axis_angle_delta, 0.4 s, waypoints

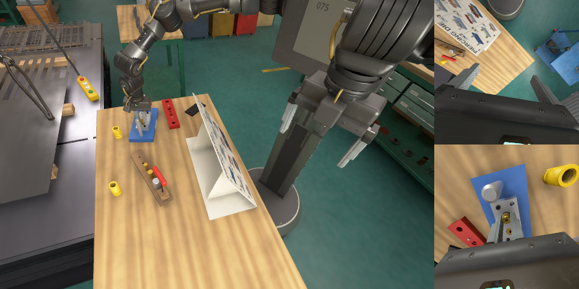R 487 -577 916, 0 0 -100, 72 -70 0, 16. L 511 132 1342, 0 0 -100, 0 100 0, 110. Base. Camera 845 163 1635, -52 -40 -76, -67 74 6

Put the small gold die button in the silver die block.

right position: 0.0 0.0 -0.2; rotation: 0.01 1.00 -0.08 0.1; gripper: 0.0
left position: 0.0 0.1 -0.1; rotation: -0.32 -0.22 -0.92 0.4
base: 0.0 0.0 0.0
